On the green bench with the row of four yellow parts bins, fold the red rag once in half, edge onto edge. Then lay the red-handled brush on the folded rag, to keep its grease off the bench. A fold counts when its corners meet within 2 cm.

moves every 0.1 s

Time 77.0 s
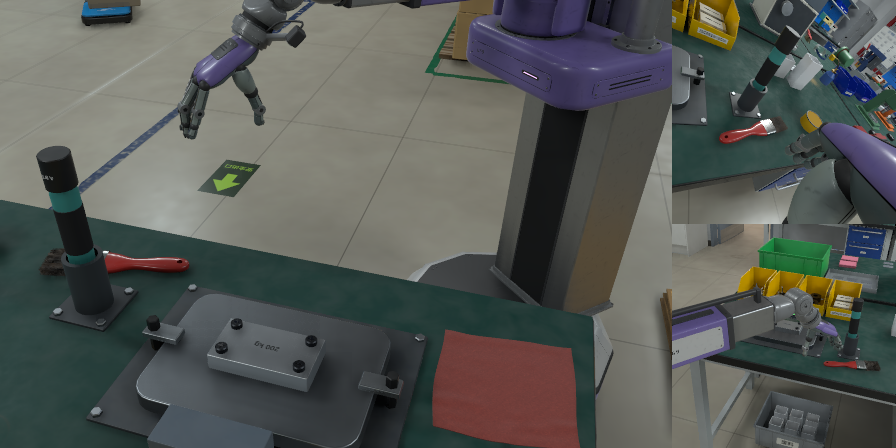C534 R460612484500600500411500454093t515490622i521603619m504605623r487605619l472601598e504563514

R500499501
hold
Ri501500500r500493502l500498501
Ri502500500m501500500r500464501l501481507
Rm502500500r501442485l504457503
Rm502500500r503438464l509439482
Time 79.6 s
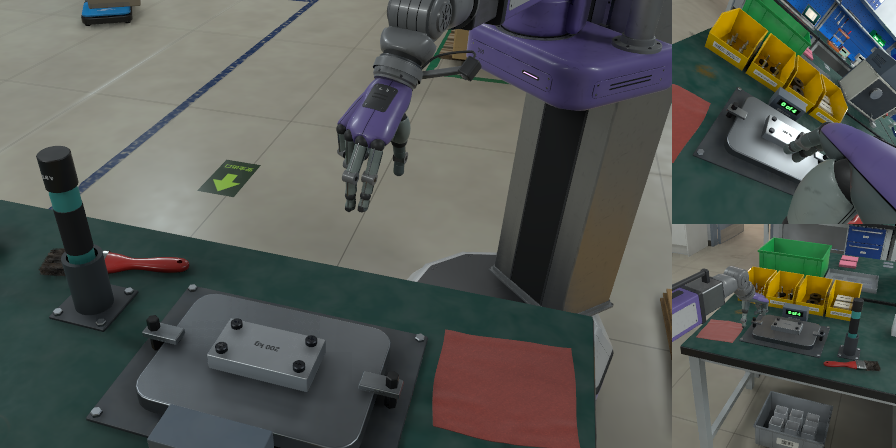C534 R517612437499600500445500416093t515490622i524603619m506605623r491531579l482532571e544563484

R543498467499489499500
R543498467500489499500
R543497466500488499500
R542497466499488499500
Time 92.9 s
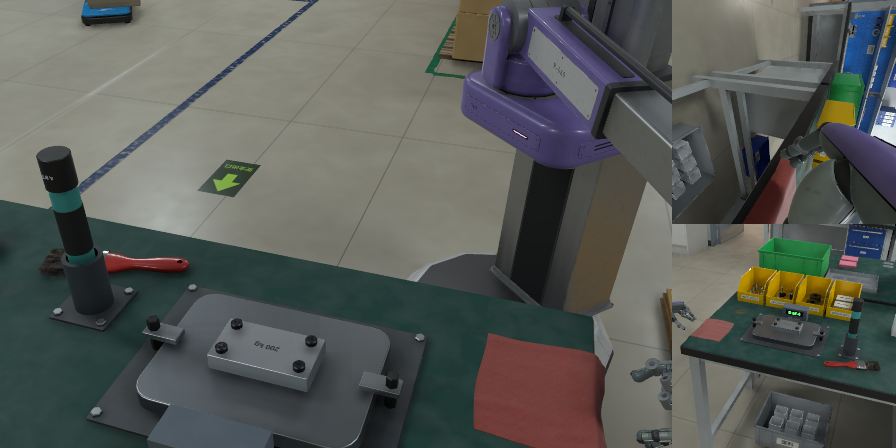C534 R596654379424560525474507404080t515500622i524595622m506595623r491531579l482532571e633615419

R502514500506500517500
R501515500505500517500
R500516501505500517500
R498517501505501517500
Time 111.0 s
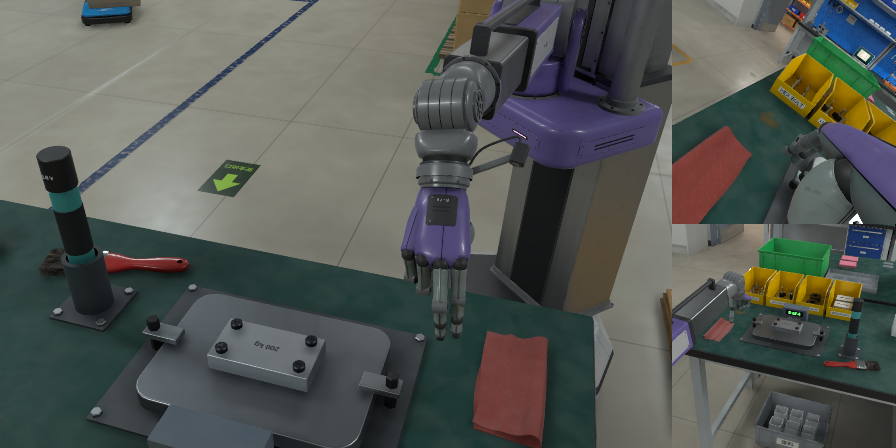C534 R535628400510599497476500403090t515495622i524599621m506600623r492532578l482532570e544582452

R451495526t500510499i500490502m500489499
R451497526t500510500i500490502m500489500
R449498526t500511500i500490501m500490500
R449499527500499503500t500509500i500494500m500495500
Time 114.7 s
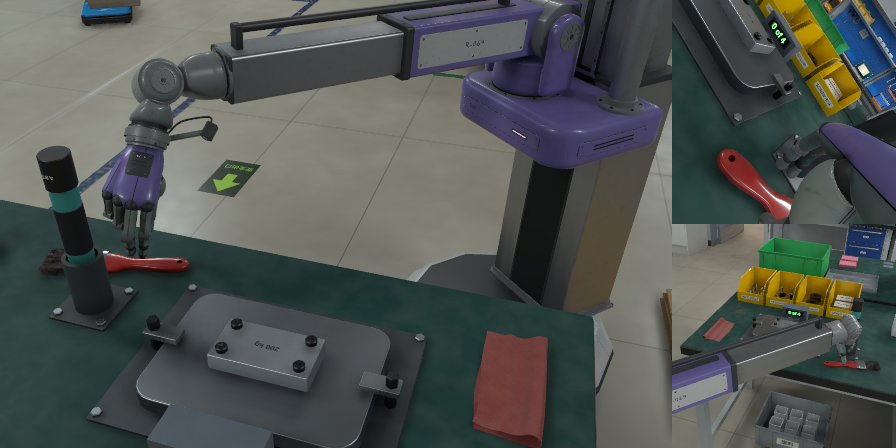C534 R430643452481598500497500400047t515517622i524580623m506579623r491531578l482532570e459594493

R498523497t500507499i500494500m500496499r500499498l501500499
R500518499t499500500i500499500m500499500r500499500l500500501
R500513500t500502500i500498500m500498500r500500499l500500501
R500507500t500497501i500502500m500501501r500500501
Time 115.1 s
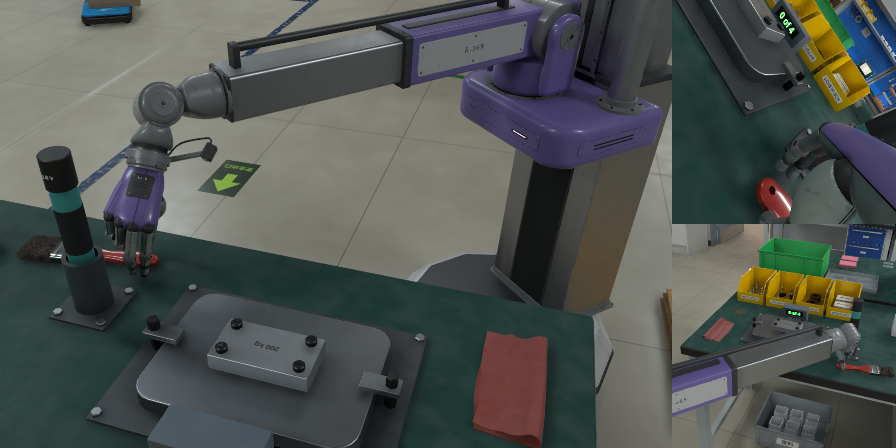C534 R429652451481598500498500400043t515519622i524576623m506577622r491531578l482532570e458601491

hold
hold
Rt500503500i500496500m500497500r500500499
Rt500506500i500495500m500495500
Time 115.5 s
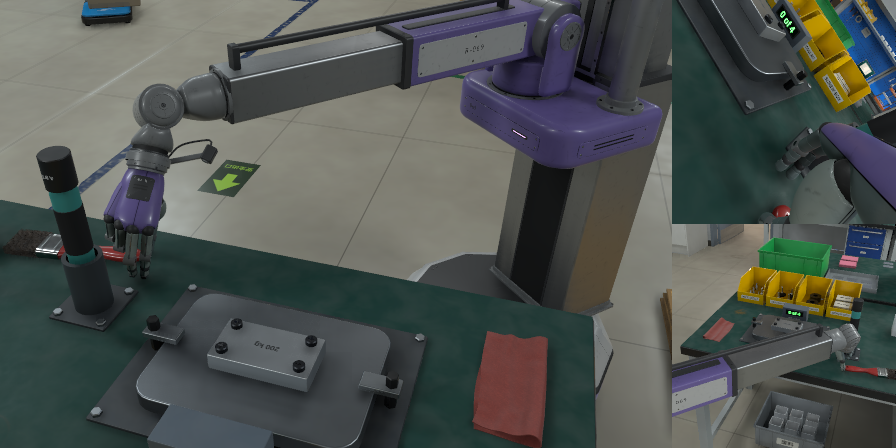C534 R429652451481598500498500400042t515519622i524576623m506576623r491531579l482532571e458602491

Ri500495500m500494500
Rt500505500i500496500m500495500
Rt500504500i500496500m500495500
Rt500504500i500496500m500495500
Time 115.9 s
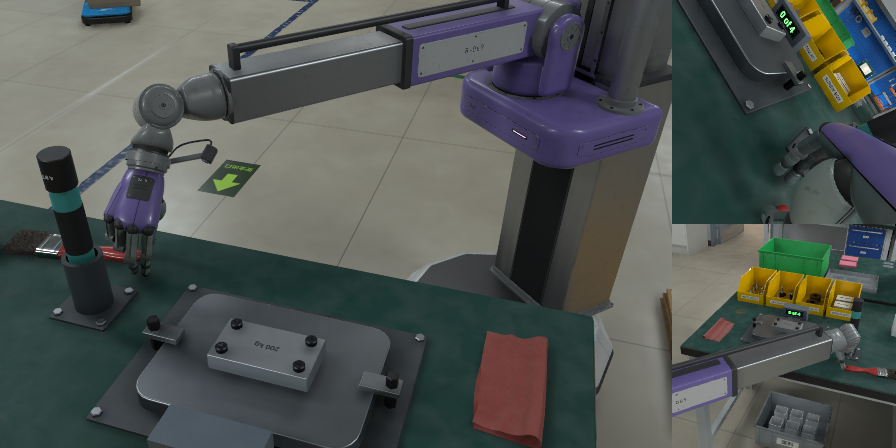C534 R429652451481598500498500400030t515525622i524570623m506570623r491531578l482532571e458602491

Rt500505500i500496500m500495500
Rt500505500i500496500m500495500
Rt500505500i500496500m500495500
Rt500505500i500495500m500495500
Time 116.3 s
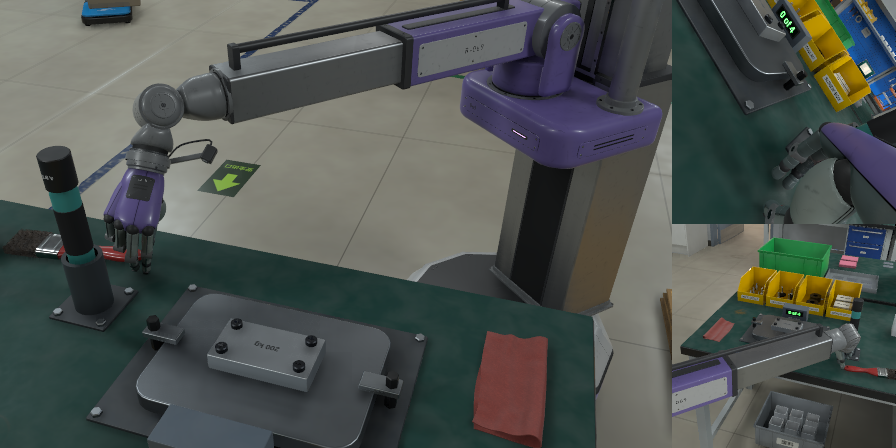C534 R429652451481598500498500400019t515530622i524565623m506563623r491531578l482532571e458602491

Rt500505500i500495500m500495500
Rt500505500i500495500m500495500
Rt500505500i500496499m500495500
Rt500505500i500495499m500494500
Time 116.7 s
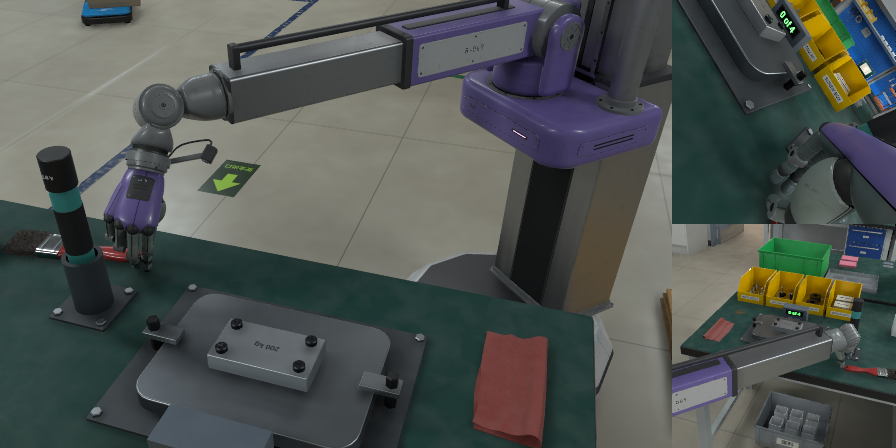C534 R429652451481598500498500400007t515536622i524559622m506557623r491531578l482532571e458602491

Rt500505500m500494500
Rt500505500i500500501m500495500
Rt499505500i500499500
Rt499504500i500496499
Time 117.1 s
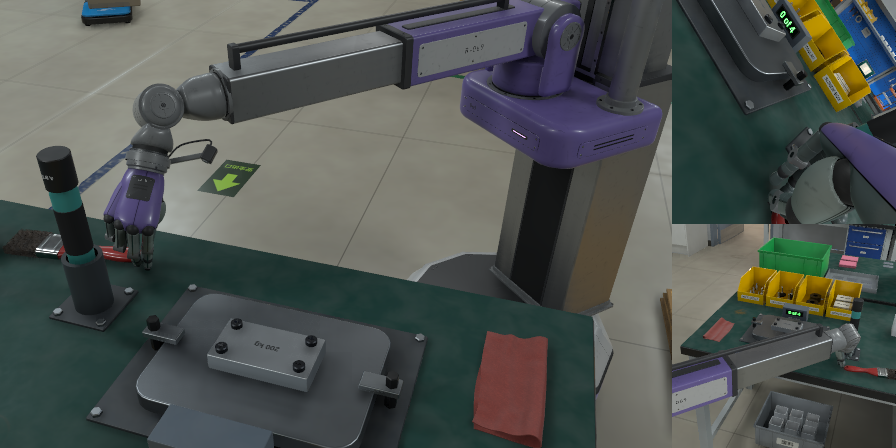C534 R429652451481598500498500400000t515541623i524557622m506552623r491531578l482532571e458602491

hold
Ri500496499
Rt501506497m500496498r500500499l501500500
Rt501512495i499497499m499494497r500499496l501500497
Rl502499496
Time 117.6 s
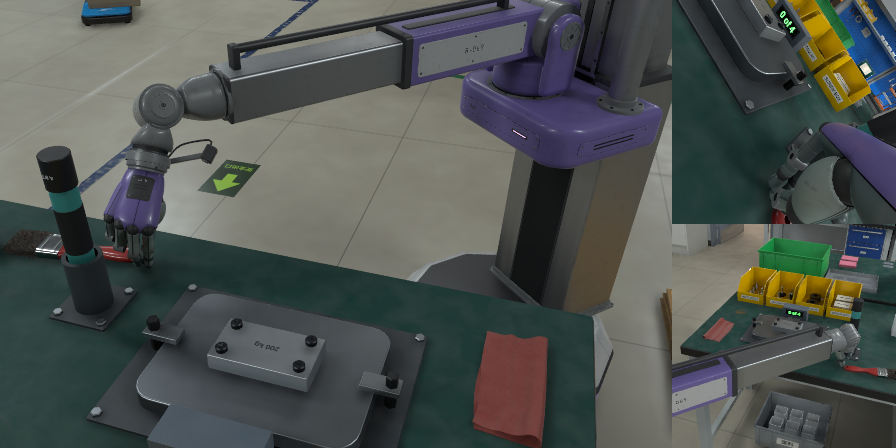C534 R429652451481598500498500400000t515544622i524553621m506551623r491531577l482532569e458602491

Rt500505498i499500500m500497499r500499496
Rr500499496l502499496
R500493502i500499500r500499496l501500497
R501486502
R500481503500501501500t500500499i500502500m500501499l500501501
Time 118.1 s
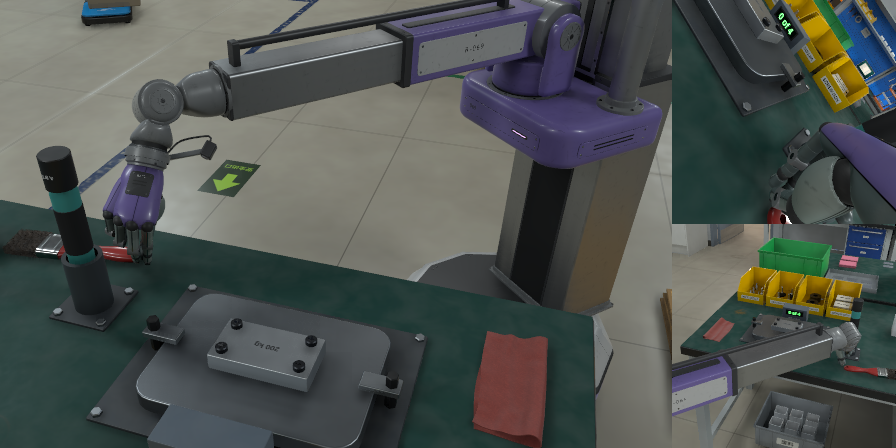C534 R429651451481598500498500400000t515544622i523554621m507552623r492530573l483531564e458600492

R499481504500502501500t500487501i501513502m500512501r500501502l500500502
R496481505500504502500t500476500i502520502m501522500r500501503l499501504
R493483507500506502500t500474500i500518501m500523500r500501503l499501504
R489488508500508502500i499514500m499517499r500501503l500502504
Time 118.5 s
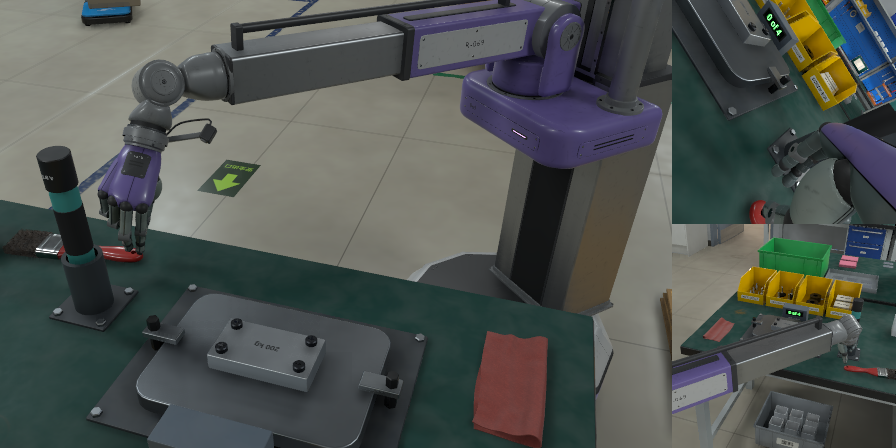C534 R428643453478598502492500400031t515525622i525571624m507571624r492530575l482531567e459594493

R486493509500508502500m499508499r500501503l500501502
R485496509500508503500l500501502
R484498509500507503500i500502500
R483499508500507503500l500500502
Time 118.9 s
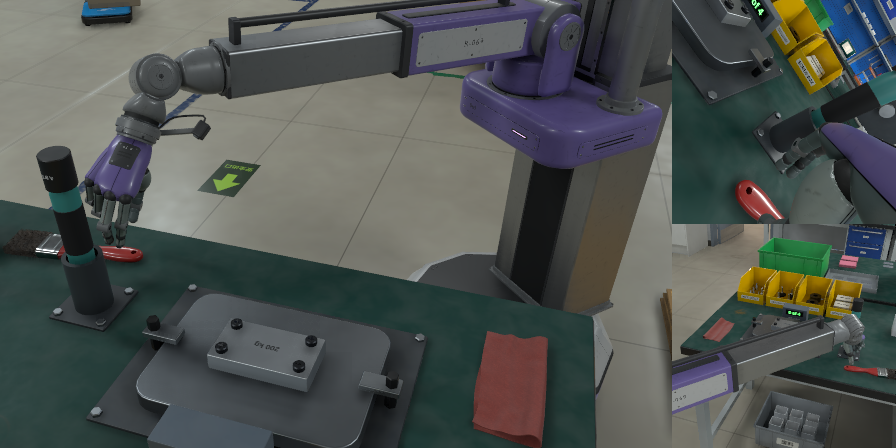C534 R421641456476597504481500402047t515516622i524578623m506579623r492531578l482533569e457593494

R482499506501508502500
R483500504501508502500
R483502503500507503500
R485507503500504502500
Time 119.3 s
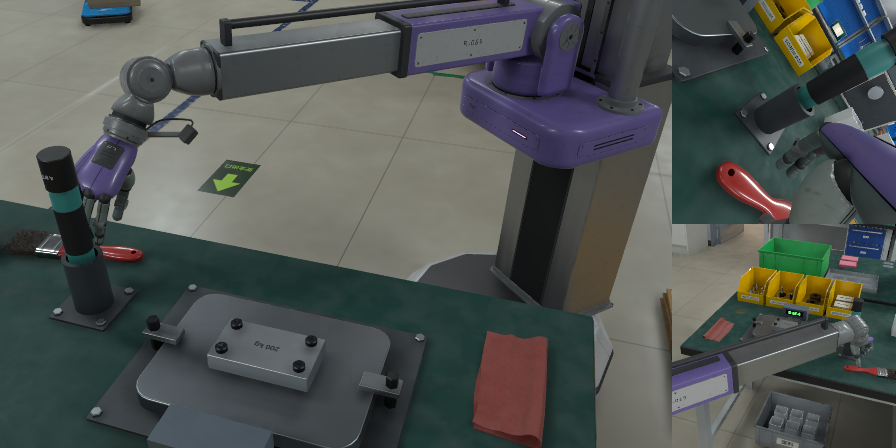C534 R414642458474596508471500404048t515516622i524579623m506579623r492532578l482532571e454593494

R488511503
R493515502
R497517501
R499516501
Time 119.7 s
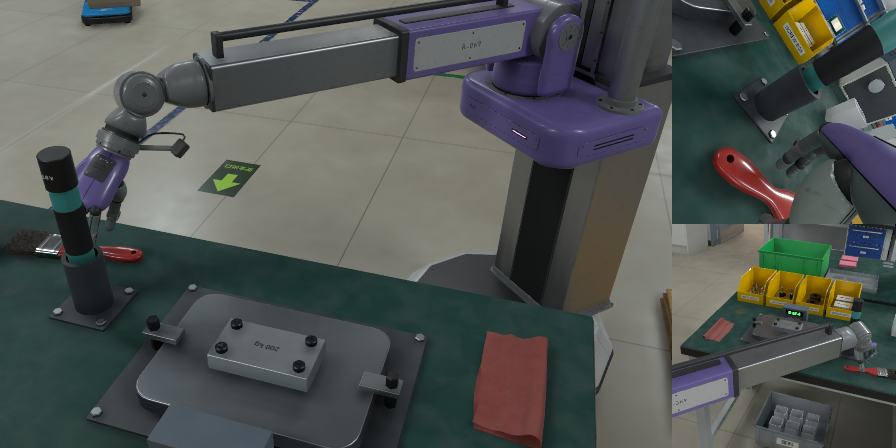C534 R410648459473596508469500405048t515516622i524579623m506579623r492532578l482532571e451599494

R500514501
R501510501
hold
hold
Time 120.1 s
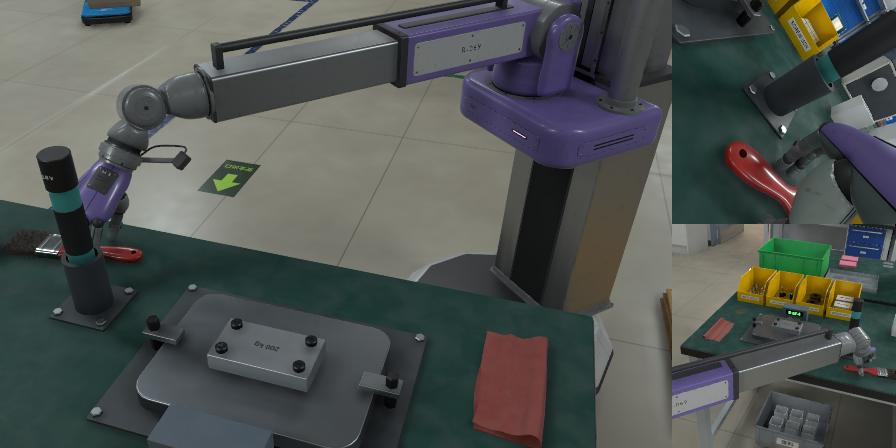C534 R410652459473596508469500405048t515516622i523579623m506579623r492532578l482532571e451603494

R500499501
Rt500501500i500499500m500498500
Rt500505500i500496500m500495500
hold
Rm500495500
Rt500503500i500495500m500495500
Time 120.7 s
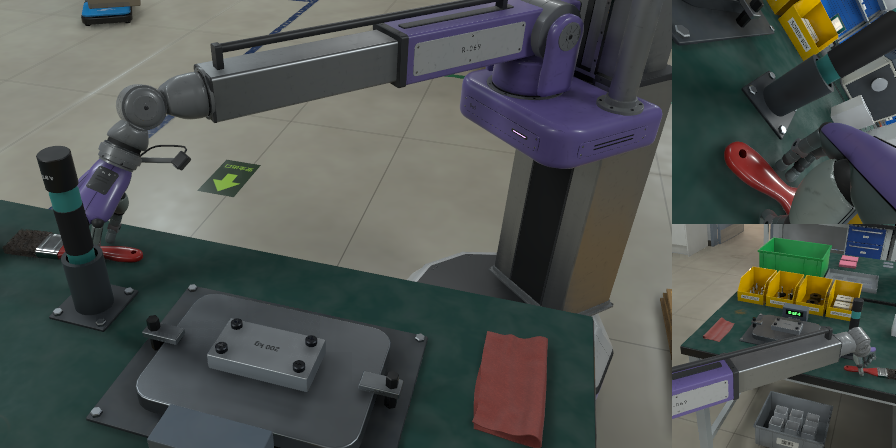C534 R410652458473596508469500405041t515520622i523578623m506574623r492532578l482532571e451603494

Ri500494500m500495500
Rt499503500i500493500m500495500
Rt499503500i500492500m500495500
Rt500504500i500491500m500495500
